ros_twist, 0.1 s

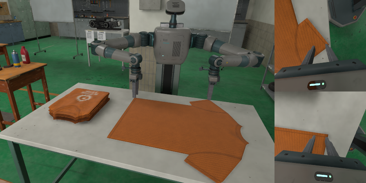R 513 -256 48, 0 0 -100, -98 17 0, 44. L 479 267 49, 0 0 -100, -98 17 0, 46. Base. Camera 1740 -118 627, -91 -9 -41, -11 99 1

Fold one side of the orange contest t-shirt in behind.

right_twist: {linear: {x: 0.004, y: 0.004, z: -0.024}, angular: {x: 0.00, y: 0.00, z: 0.00}}
right_gripper: {position: 0.044}
left_twist: {linear: {x: -0.001, y: 0.005, z: -0.024}, angular: {x: 0.00, y: 0.00, z: 0.00}}
left_gripper: {position: 0.046}
cmd_vel: {linear: {x: 0.000, y: 0.000}, angular: {z: 0.00}}
